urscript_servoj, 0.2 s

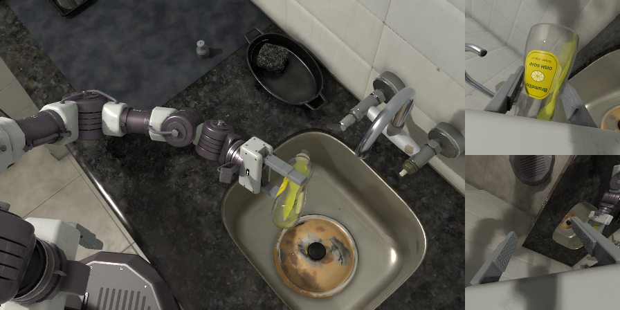R joints 152 -1 -103 86 -84 63 173, 377 35 1313, 0 0 -100, 0 100 0, 104. L joints 12 40 -11 89 -14 21 154, 643 281 1002, 83 -53 17, -7 -41 -91, 63. Torso joints 749. Camera 643 -18 1935, -14 37 -92, 99 11 -11
servoj([2.6522, -0.0149, -1.7906, 1.4967, -1.4627, 1.0931, 3.0146]) # right
rq_move(0) # right
servoj([0.2023, 0.6961, -0.1950, 1.5465, -0.2510, 0.3675, 2.6821]) # left
rq_move(99) # left
set_torso([0.749])

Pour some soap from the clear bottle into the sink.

servoj([0.2039, 0.7027, -0.2008, 1.5506, -0.2533, 0.3584, 2.6721]) # left
rq_move(122) # left
